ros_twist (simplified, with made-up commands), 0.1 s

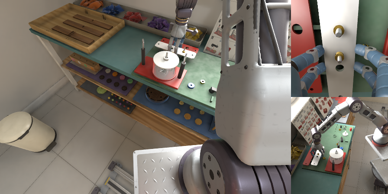R 934 -42 55, 0 0 -100, -83 56 0, 50, tips 18 -33 146, 18 33 146, -18 33 146, -18 -33 146. Head -5 56. Camera 301 184 534, 55 -5 -83, -9 -100 0

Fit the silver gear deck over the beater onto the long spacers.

twist: {linear: {x: 0.000, y: 0.000, z: 0.091}, angular: {x: 0.00, y: 0.00, z: -0.09}}
gripper: {position: 0.035}
thumb: {thumb_x: 0.000, thumb_y: 0.000, thumb_z: 0.000}
index: {index_x: 0.000, index_y: 0.000, index_z: 0.000}
middle: {middle_x: 0.000, middle_y: 0.000, middle_z: 0.000}
ring: {ring_x: 0.000, ring_y: 0.000, ring_z: 0.000}
head: {pan: 0.00, tilt: 0.00}
